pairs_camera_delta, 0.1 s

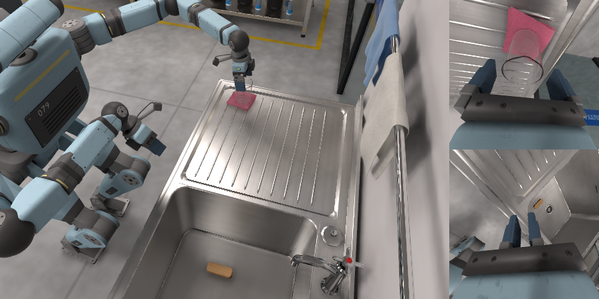R -212 -2 1043, 61 57 56, 57 17 -80, 17. L 78 -279 1318, 15 67 73, 29 -73 62, 94. Camera 1831, 0 -65 -76

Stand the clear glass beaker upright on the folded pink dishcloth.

R: position x=+0 y=+0 z=+0 rotation rx=+0.0 ry=+0.0 rz=+0.1 | L: position x=-10 y=-25 z=-25 rotation rx=+0.1 ry=-0.1 rz=+0.1
